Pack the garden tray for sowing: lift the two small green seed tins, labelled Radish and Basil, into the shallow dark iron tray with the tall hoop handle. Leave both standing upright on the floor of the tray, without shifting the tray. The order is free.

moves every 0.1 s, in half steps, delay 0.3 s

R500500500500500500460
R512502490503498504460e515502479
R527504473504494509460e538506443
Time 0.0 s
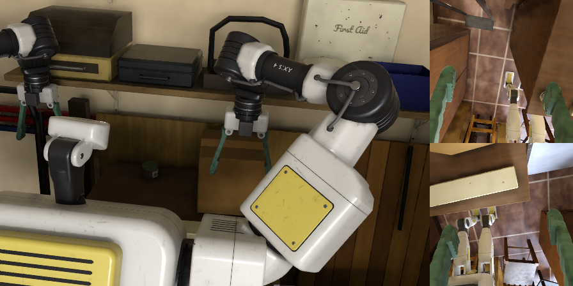C526 R524632478500600500600500490124e566557417 L383642530500600500600500490124e349565466

R547506456509492518460e563518406
R560508443511490523469e584540383
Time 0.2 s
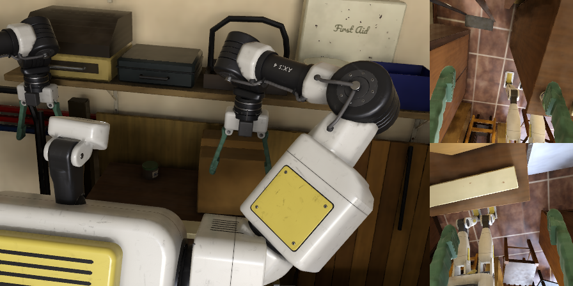C526 R525632478500600500600500490124e566557417 L383642530500600500599500490124e349565466

R565512438513488527500e592562380
R561514441513488527500e588578392
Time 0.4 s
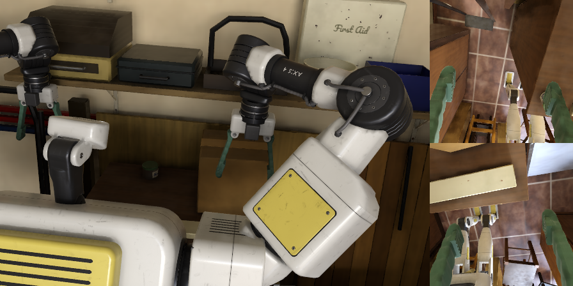C526 R528633474496600502600505493105e569558411 L383642530500600500599500490124e349565466

R554516446512488529500
R548518448510490530500
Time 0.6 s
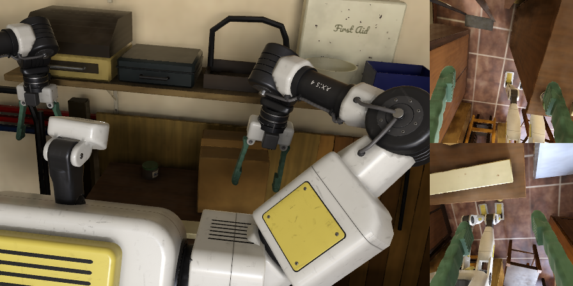C526 R535634468486599507599514497081e578561399 L383642530500600500600500490124e349565466

R543520455510490530500
R531520466507492526500e548602466
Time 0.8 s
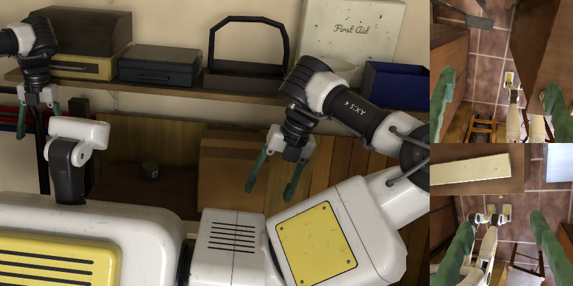C526 R541635461475596512597525503081e588570387 L383642530500600500599500490124e348565465

R520518474504494522500e528574471
R512516481502496519500e519558476
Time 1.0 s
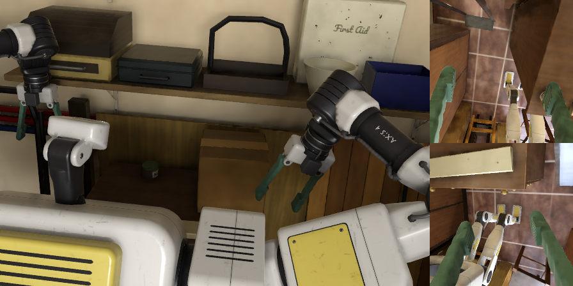C526 R546637456463592515593536508081e597583379 L383642530500600500599500490124e348565466

R502516487503494517500e514550485
R500518491503494517500e513550488
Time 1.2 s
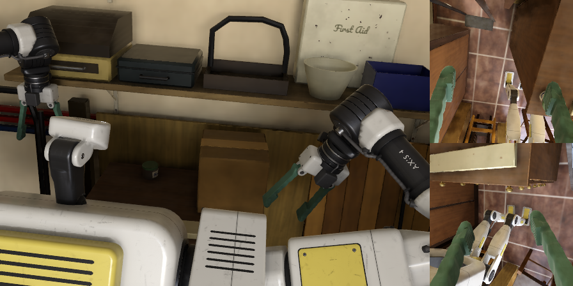C526 R549640453454587516589545512081e603596375 L384642530500600500599500490124e348565466

R496520496503494517500e513552493
R486520502503494517500e513554505
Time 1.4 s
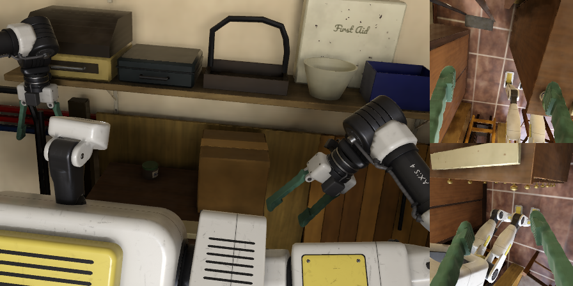C526 R550641451447583517585551514081e606604372 L383642530500600500600500490124e349565465

R474520507503494517500e509542500
R458524517504490518500e506530496
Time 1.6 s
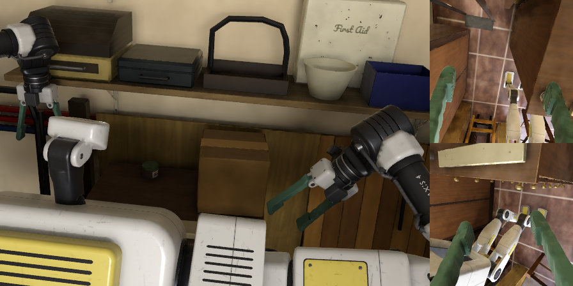C526 R549643450441579517581556517081e607610371 L383642530500600500599500490124e349565466

R436528530508488520500
R417530541511486519500
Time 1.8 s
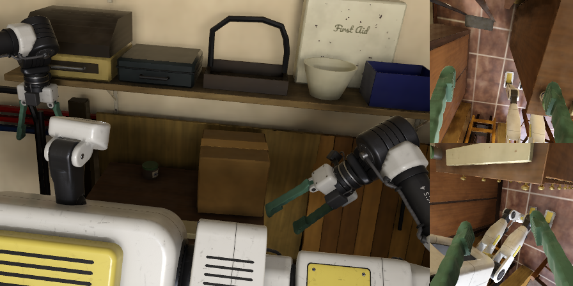C526 R547645451436575516577561520081e609616371 L384642530500600500600500490124e349565465

R407524547513484513500
R406520549516484508500
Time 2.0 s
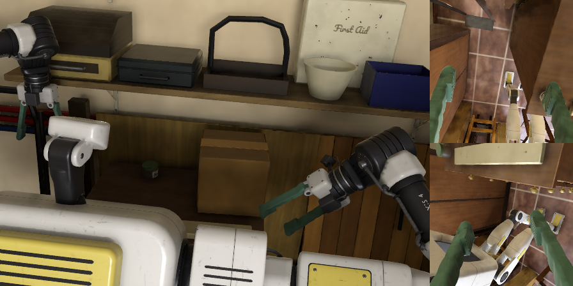C526 R542648453430570515571566524081e609619371 L383642530500600500600500490124e349565466

R403516550518486505500
R402512547520486501500e492566619
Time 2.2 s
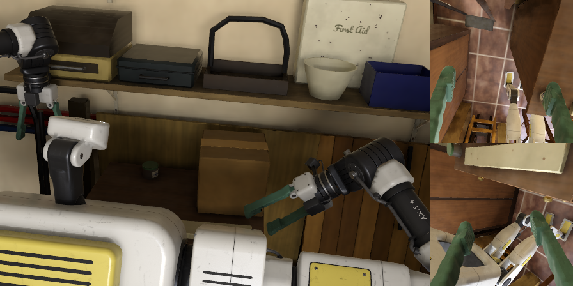C526 R533651457425565513566569530081e611623375 L383642530500600500600500490124e349565466

R401510544521486499500e483552623
R401508544521488497500e471544624
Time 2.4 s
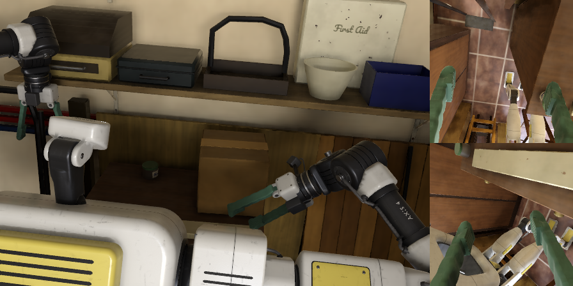C526 R523653463423563512562568538081e612630385 L384642530500600500599500490124e349565466

R401508542522488496500e460536628
R400508539523488494500e450524625
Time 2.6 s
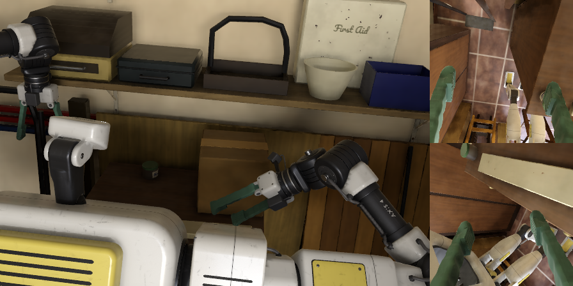C526 R512655468423562512560565547081e611637398 L383642530500600500600500490124e349565466

R401506537524488492500e448498613
R399504536527488491500e446486603
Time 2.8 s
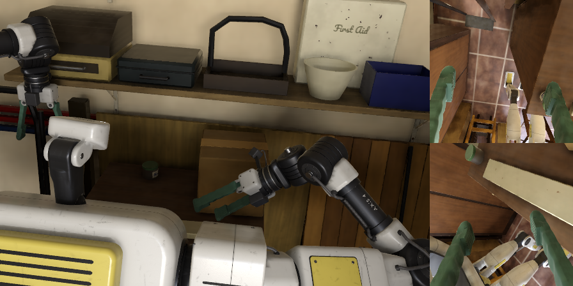C526 R502655472423562514558561554081e608642412 L383642530500600500600500490124e349565465

R398506534527488491500e438478601
R399506532525490490500e434472595
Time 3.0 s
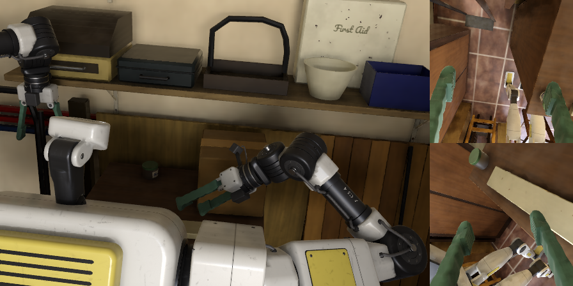C526 R491656476424563515557554562081e603645426 L383642530500600500600500490124e349565466

R400504530525490490500e425468592
R399506527525492490500e423456582
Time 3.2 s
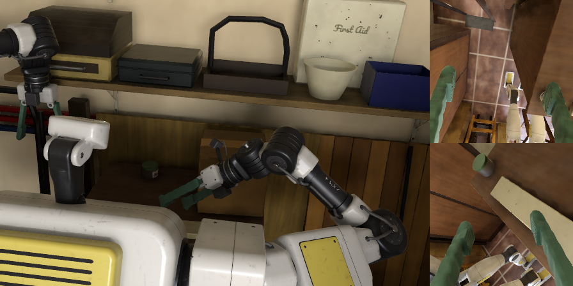C526 R480657480425564517555546570081e597643437 L383642530500600500600500490124e349565466

R399508527526492488500e413456579
R399510527526494488500e400466578
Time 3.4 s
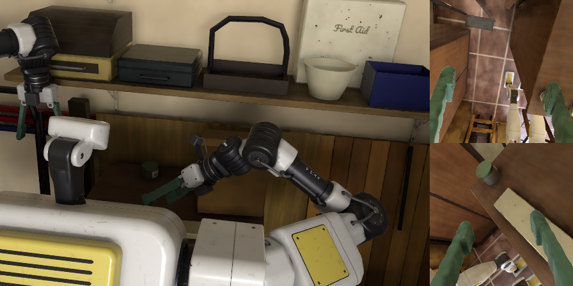C526 R469658484427566520554537575081e590640448 L383642530500600500600500490124e349565465

R397514527525496490500e399464568
R401518524523496489500e405456555
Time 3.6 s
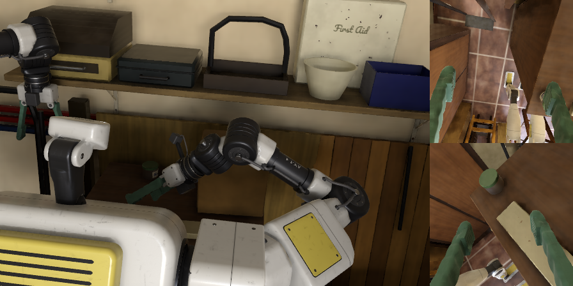C526 R459658487429567523553528580081e582636457 L383642530500600500600500490124e349565466

R412520523522498491500e410466544
R428524518519498494500
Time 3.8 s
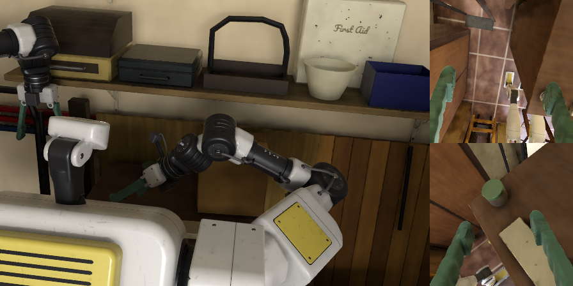C526 R448660490432568527551518584081e571632466 L383642530500600500600500490124e349565466

R450524515513498496500
R471520512507498499500
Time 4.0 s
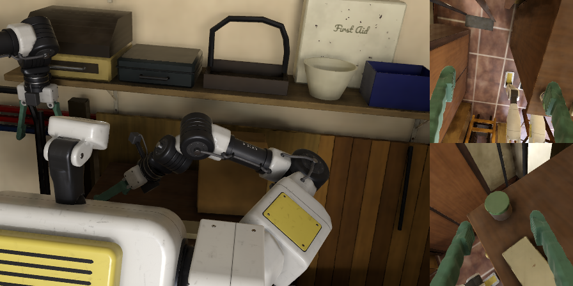C526 R437662492434568531550509586081e561627472 L383642530500600500599500490124e349565466

R488510505
R499502502502500501500
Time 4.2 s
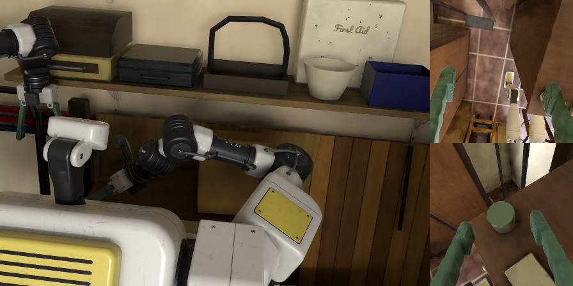C526 R430664494435568535550502587081e552625476 L383642530500600500600500490124e349565466

hold
hold
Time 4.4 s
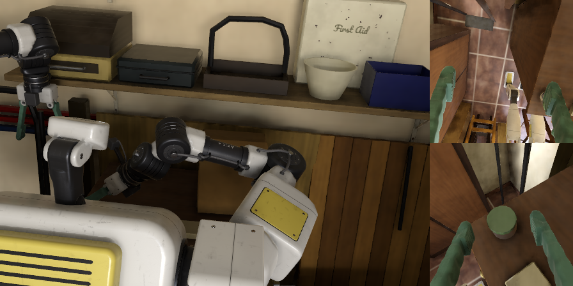C526 R428667495435567536549501587081e548627478 L383642530500600500600500490124e349565465

R488522505
R478542512
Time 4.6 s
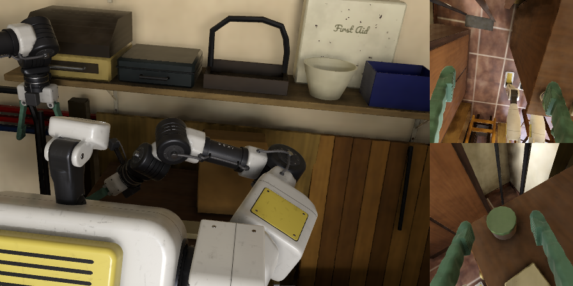C526 R428666495435567536549500587081e548627478 L383642530500600500600500490124e349565465

R472552515
R472548515
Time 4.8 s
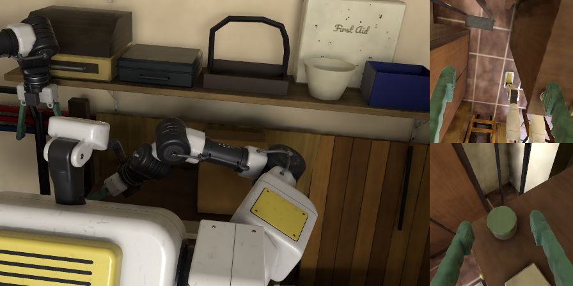C526 R427667495435567537549500587081e548627478 L383642530500600500600500490124e349565465

R476540512
R482528509500500500460
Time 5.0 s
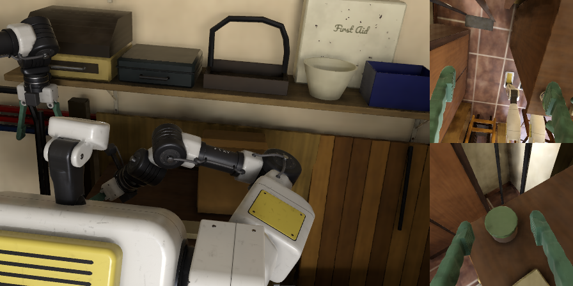C526 R425672497435567536549500587081e546631479 L383642530500600500599500490124e349565466

R490516506500500500460
R494510504500500500460
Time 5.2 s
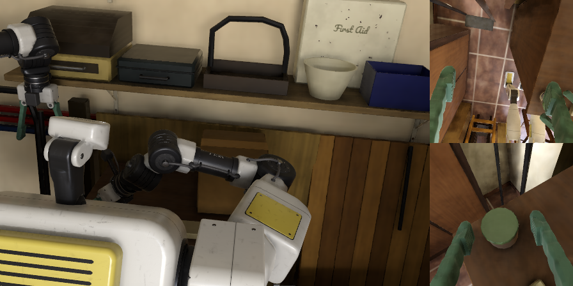C526 R422677498435567536549500587081e544635479 L383642530500600500599500490124e349565465

R496504503500500500460
R497502501500500500460
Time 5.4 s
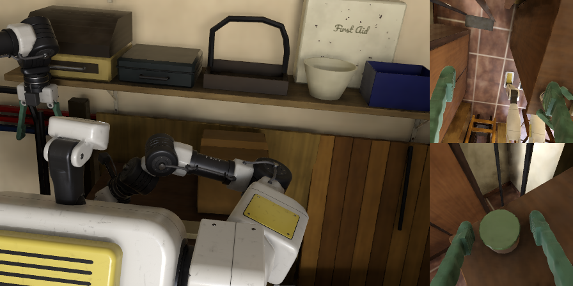C526 R420680499435567536549500587076e542638480 L383642530500600500600500490124e349565465

R500500500502500501490
R500500500500500500490
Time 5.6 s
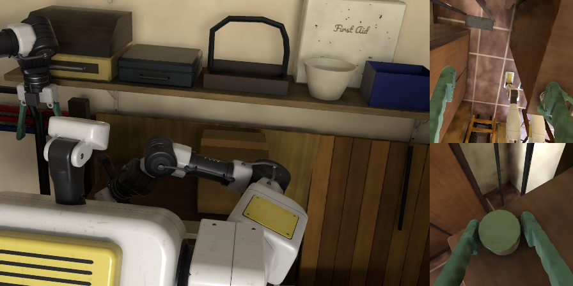C526 R419681500435567536549500587050e541639480 L383642530500600500600500490124e349565465

R500500500500500500490
hold
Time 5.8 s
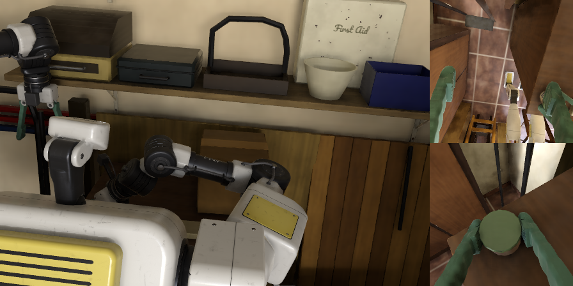C526 R419681500435567536549500587047e541639480 L383642530500600500600500490124e349565465

hold
hold
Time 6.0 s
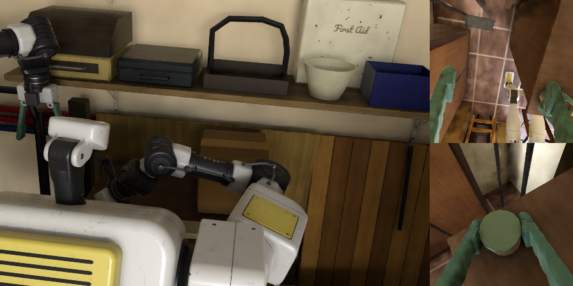C526 R419681500435567536549500587047e541639480 L383642530500600500600500490124e349565466

R500482500
R504460500e504464500
R528444507e526454493
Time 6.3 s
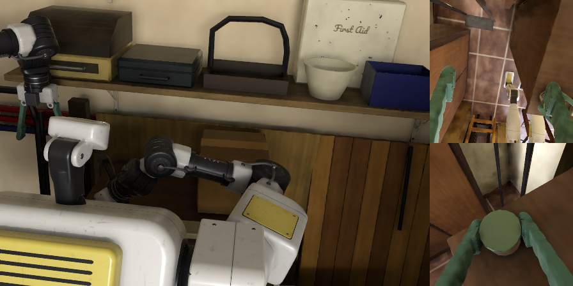C526 R419681500435567536549500587047e541639480 L383642530500600500600500490124e349565466

R555440516e548458484
R574436526500502500500e570466477
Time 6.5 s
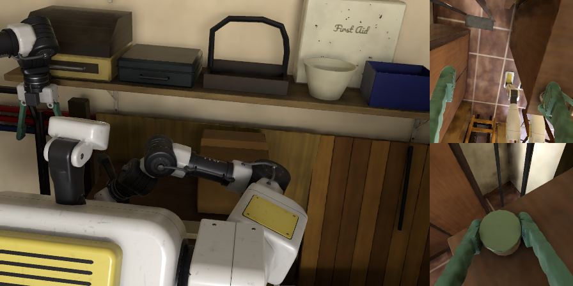C526 R419679500435567536549500587047e541638480 L383642530500600500600500490124e349565466

R580432532e568464472
R580428532498504499500e567460469
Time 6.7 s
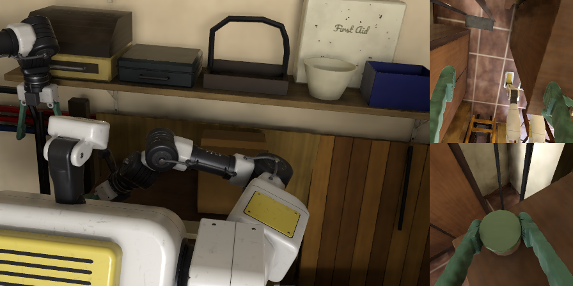C526 R421673500435567537549500587047e543633480 L383642530500600500599500490124e349565466

R579426531498504499500e562458466
R576422527500506500500
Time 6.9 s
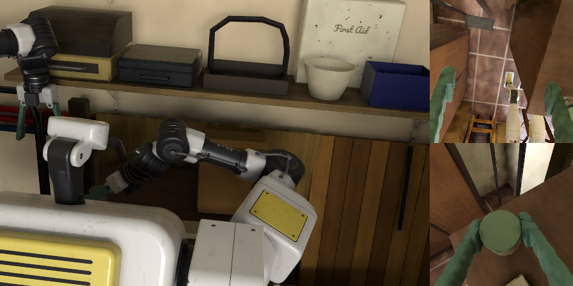C526 R429667503435567537550500587047e550630477 L383642530500600500600500490124e349565466

R574420526500506500500
R572422525500506500500e551440456
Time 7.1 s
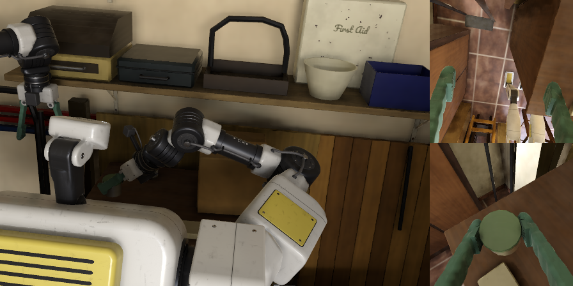C526 R438659506436567538550500586047e557626474 L384642530500600500599500490124e349565465

R572420525500508500500e546436454
R573416523500510500500e540436451
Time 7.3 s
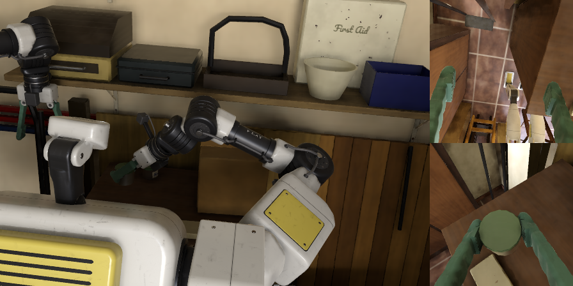C526 R446651509436567539552500585047e564621470 L383642530500600500600500490124e349565465

R572418521498510499500e534436450
R571414523501510498500e526438453
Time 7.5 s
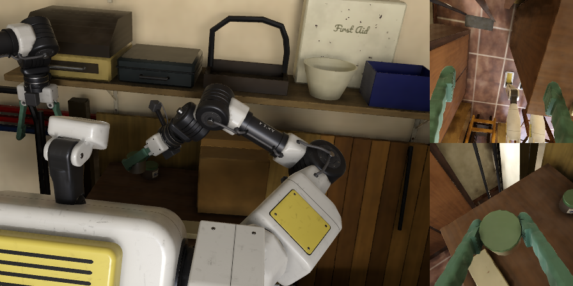C526 R454642512437567540554500584047e569615465 L383642530500600500599500490124e348565466

R571416523501512498500e523438451
R573420523500514500500e519446454
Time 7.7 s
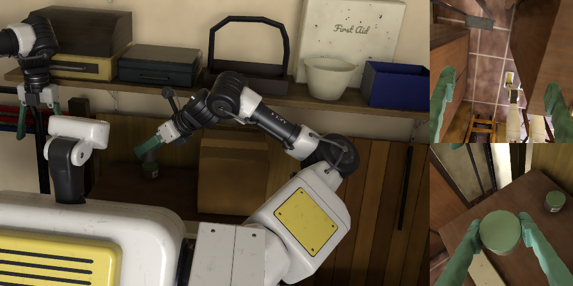C526 R462634514439567542557500582047e573609460 L383642530500600500599500490124e349565466

R572418525500514500500e512450459
R574422526500514500500e506446456
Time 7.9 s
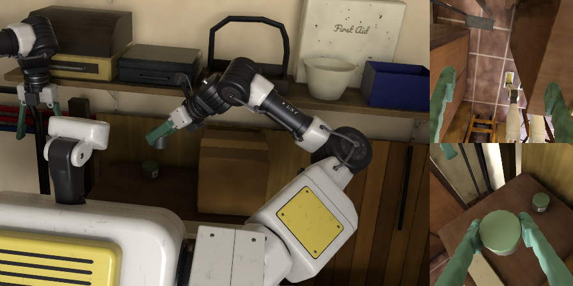C526 R470624516440567544560500580047e577602455 L383642530500600500600500490124e349565465

R576422527500516500500e504448457
R578422528501518498500e497454467
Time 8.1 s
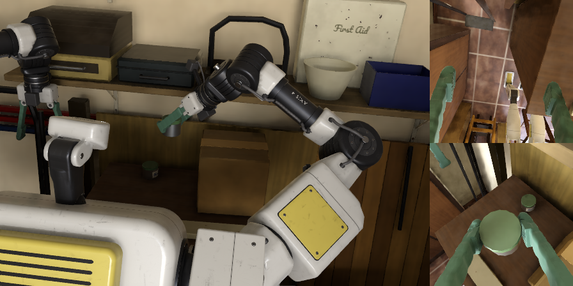C526 R478616519442567547563500577047e579596450 L383642530500600500600500490124e349565466

R580426529501520498500e492452467
R581432534501522498500e487448464
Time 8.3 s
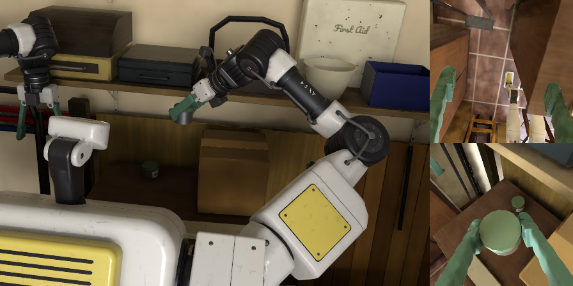C526 R486607521445567549567501574047e580591445 L383642530500600500599500490124e349565466

R584436538501522498500e481452470
R587442541501524498500e477458479
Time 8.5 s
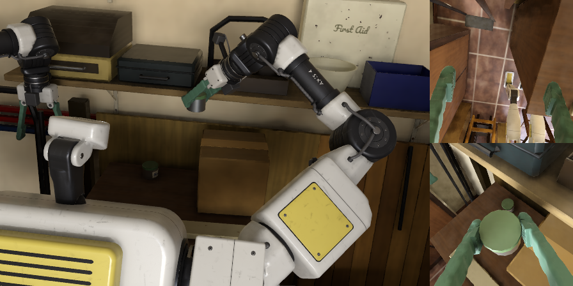C526 R494599524448567553571501570047e579586441 L383642530500600500600500490124e349565466

R588446547501526498500e472454479
R592456553501530498500e469458486
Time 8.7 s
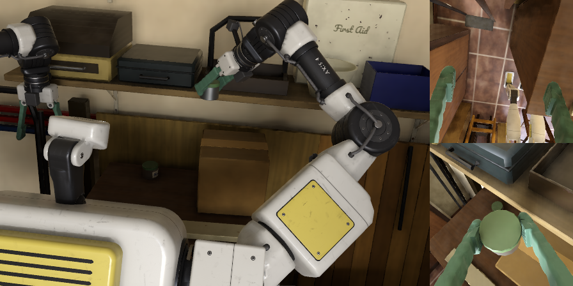C526 R503591527452567556576501565047e578581437 L383642530500600500599500490124e349565466

R591464559501532498500e463468497
R589478567501534498500e461478512
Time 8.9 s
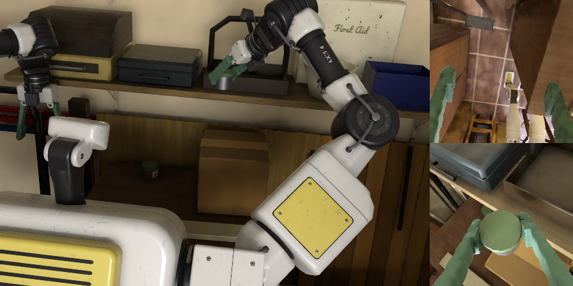C526 R512585531456567560581501558047e576576435 L383642530500600500600500490124e349565466

R586490575501534498500e457484523
R572504579501534498500e455490531
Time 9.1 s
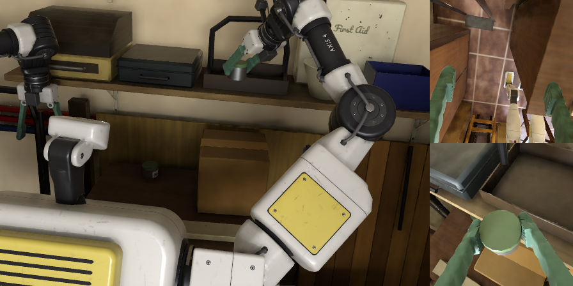C526 R522580537462567564587501550047e572571434 L383642530500600500600500490124e349565466

R555514577501534498500e455498536
R530518564501528498500
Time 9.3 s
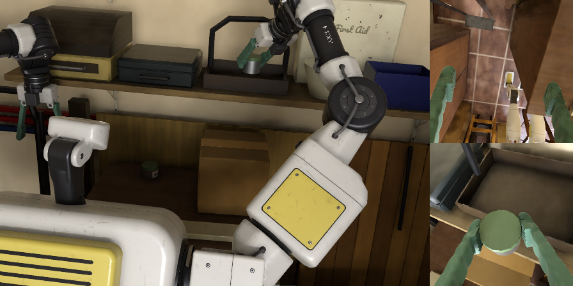C526 R532577543470567568592501540047e568568435 L383642530500600500600500490124e349565466

R513516549501520498500
R503510529
